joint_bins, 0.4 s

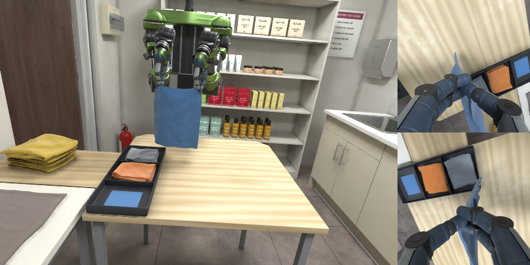R joints -16 42 105 -18 -98 -166, 673 -97 366, 18 -2 -98, -97 14 -18, 0, tips 0 -4 142, 12 -1 144, -12 2 146. L joints -11 43 101 10 -95 167, 691 86 362, 17 -1 -98, 87 -46 16, 0, tips 0 4 144, 12 1 145, -12 -4 146. Torso joints 646. Base. Camera 1772 58 534, -94 4 -34, 1 100 8

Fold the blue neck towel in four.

128 128 128 128 128 128 0 128 128 128 128 128 128 128 128 128 128 128 128 128 128 128 0 128 128 128 128 128 128 128 128 128 128 128 128 128
